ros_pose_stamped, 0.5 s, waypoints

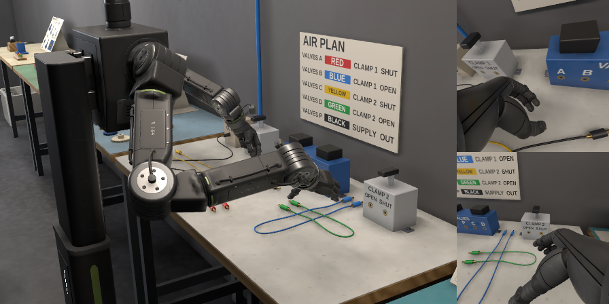R 360 -381 153, 11 63 -77, 99 -17 0, 81, tips 13 -10 103, 18 89 104, 3 90 105, -11 90 102, -24 88 86. L 489 114 86, 1 -40 -92, -75 -61 26, 24, tips 13 -21 105, 20 -58 105, 6 -57 105, -9 -34 55, -18 -33 50. Base. Camera -376 -1428 688, 42 85 -32, 89 -46 -5
right_pose: {position: {x: 0.3605, y: -0.3810, z: 0.1528}, orientation: {x: -0.719, y: -0.605, z: -0.262, w: 0.221}}
right_gripper: {position: 0.0806}
right_thumb: {thumb_x: 0.0126, thumb_y: -0.0104, thumb_z: 0.1033}
right_index: {index_x: 0.0177, index_y: 0.0890, index_z: 0.1043}
right_middle: {middle_x: 0.0033, middle_y: 0.0896, middle_z: 0.1053}
right_ring: {ring_x: -0.0105, ring_y: 0.0899, ring_z: 0.1022}
right_little: {little_x: -0.0236, little_y: 0.0879, little_z: 0.0857}
left_pose: {position: {x: 0.4891, y: 0.1136, z: 0.0857}, orientation: {x: 0.892, y: -0.402, z: 0.091, w: 0.184}}
left_gripper: {position: 0.0239}
left_thumb: {thumb_x: 0.0125, thumb_y: -0.0212, thumb_z: 0.1046}
left_index: {index_x: 0.0203, index_y: -0.0580, index_z: 0.1053}
left_middle: {middle_x: 0.0055, middle_y: -0.0574, middle_z: 0.1054}
left_ring: {ring_x: -0.0086, ring_y: -0.0340, ring_z: 0.0554}
left_little: {little_x: -0.0181, little_y: -0.0330, little_z: 0.0499}
base: {forward: 0.0000, left: 0.0000, turn_left: 0.000}

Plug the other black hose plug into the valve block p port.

right_pose: {position: {x: 0.3603, y: -0.3813, z: 0.1527}, orientation: {x: -0.719, y: -0.604, z: -0.262, w: 0.221}}
right_thumb: {thumb_x: 0.0125, thumb_y: -0.0103, thumb_z: 0.1033}
left_pose: {position: {x: 0.4853, y: 0.0203, z: 0.0461}, orientation: {x: 0.847, y: -0.529, z: 0.045, w: 0.027}}
left_gripper: {position: 0.0240}
left_thumb: {thumb_x: 0.0124, thumb_y: -0.0208, thumb_z: 0.1046}
left_index: {index_x: 0.0202, index_y: -0.0584, index_z: 0.1054}
left_middle: {middle_x: 0.0059, middle_y: -0.0580, middle_z: 0.1053}
left_ring: {ring_x: -0.0086, ring_y: -0.0340, ring_z: 0.0555}
left_little: {little_x: -0.0178, little_y: -0.0330, little_z: 0.0494}
base: {forward: 0.0001, left: 0.0000, turn_left: 0.000}
